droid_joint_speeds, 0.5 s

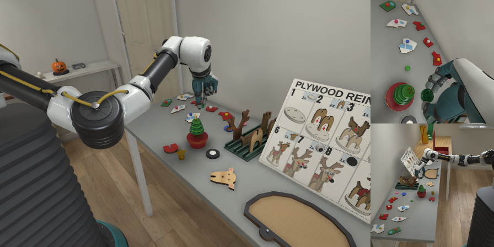R joints 20 63 94 72 -75 -10, 481 -507 970, -5 2 -100, 97 25 -4, 23, tips 15 25 124, 23 64 125, 7 63 125, -10 40 64, -22 39 57. Torso joints 336. Base. Camera -139 -858 1297, 72 49 -50, 53 -85 -8

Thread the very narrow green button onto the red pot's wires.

[0.04, -0.15, -0.08, 0.09, -0.06, -0.48, 0.91, 0.000, 0.000, 0.000, 0.000, 0.000, 0.000, 0.000, 0.000, 0.000, 0.000, 0.000, 0.000, 0.000, 0.000, 0.000, 0.000, 0.000, 0.000, 0.000]
